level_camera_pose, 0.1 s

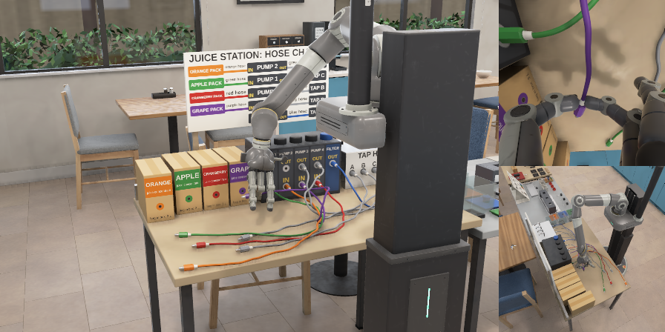R 2 640 1764, -14 99 -5, 24 -2 -97, 6, tips 0 -16 157, 30 94 176, 0 13 160, -30 103 174. Base. Camera 1508, -1 29 96, 100 2 0
R501660691486599495524498403006t500500500i500500500m500500500r500500500 B500500500

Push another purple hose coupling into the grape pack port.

R500659691484599499509500400000t500517490i500501500m500473482r500505497
